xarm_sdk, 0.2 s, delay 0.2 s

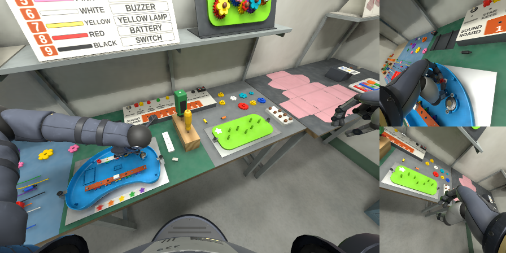R 360 -419 266, 0 0 -100, 100 10 0, 19, tips 15 29 124, 24 64 125, 6 63 125, -10 40 66, -21 39 60. L 419 253 29, 2 6 -100, -37 -93 -6, 2, tips 18 -34 106, 19 -58 108, 7 -44 66, -10 -41 60, -21 -41 54. Base. Head 0 49. Camera 128 0 531, 66 0 -75, 0 -100 0
right.set_servo_cartesian([359.7, -419.1, 265.5, 179.9, 0.0, 95.5])
right.set_gripper_position(170)
right.move_thumb(14.9, 29.4, 124.4)
right.move_index(24.0, 63.7, 125.2)
right.move_middle(5.7, 63.5, 124.8)
right.move_ring(-9.6, 40.2, 66.2)
right.move_little(-21.5, 39.3, 59.8)
left.set_servo_cartesian([419.1, 253.0, 29.1, -176.5, 0.1, -22.0])
left.set_gripper_position(22)
left.move_thumb(18.1, -33.8, 105.9)
left.move_index(18.7, -58.1, 108.1)
left.move_middle(6.6, -44.5, 66.4)
left.move_ring(-10.2, -41.3, 59.6)
left.move_little(-21.4, -40.5, 53.9)
base.move(0.0, 0.0, 0.0)
head.move(0.0, 48.8)

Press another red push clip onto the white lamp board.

right.set_servo_cartesian([359.8, -419.2, 265.6, 179.9, 0.0, 95.5])
right.set_gripper_position(164)
right.move_thumb(14.9, 29.5, 124.4)
right.move_middle(5.7, 62.7, 125.0)
right.move_little(-21.3, 39.3, 59.9)
left.set_servo_cartesian([419.2, 252.9, 31.0, -176.5, 0.1, -22.0])
left.set_gripper_position(65)
left.move_thumb(18.1, -30.4, 106.2)
left.move_index(18.6, -62.5, 108.2)
left.move_middle(6.6, -44.0, 68.4)
left.move_ring(-10.3, -41.4, 60.5)
left.move_little(-21.1, -40.1, 54.9)
head.move(0.1, 48.6)
